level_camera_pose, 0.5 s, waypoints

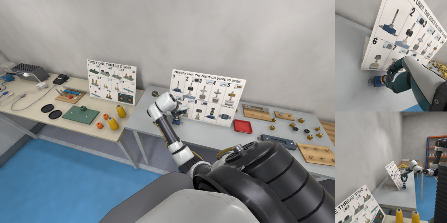R 56 600 479, 0 100 0, 69 0 72, 17, tips 15 31 124, 24 63 126, 6 64 125, -10 43 56, -22 41 51. Base. Head -32 50. Camera 688, 0 77 64, 100 0 0
R514650370500600500569500572017t500500500i500500500m500500500r500500500l500500500 B500500500 E500500

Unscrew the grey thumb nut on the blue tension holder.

R514650370500600501540499592002t502521493i498488496m501490496r500501500
